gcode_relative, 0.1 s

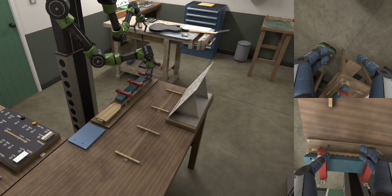R 459 201 985, 0 -1 -100, 20 -98 1, 72, tips 0 -41 146, 12 48 147, -12 48 146. L 80 701 1147, 0 0 -100, 87 50 0, 71, tips 0 45 145, 12 -43 146, -12 -44 146. Base. Camera 1129 -1088 1787, -39 72 -57, 88 48 2

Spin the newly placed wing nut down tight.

T1 G91 G1 X-2.6 Y-0.2 Z-0.4 A0.0 B0.0 C0.0 S79.5
T1 M100 (thumb) 0.0 -1.7 0.3
